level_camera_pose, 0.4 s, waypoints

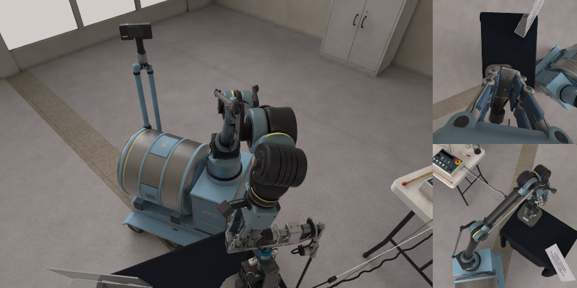R 52 664 373, -26 97 -4, -17 0 98, 25. Camera 1888, 0 69 72, 100 0 0
R513666343474597496483500598025

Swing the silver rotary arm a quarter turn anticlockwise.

R514666341475597492468500595023
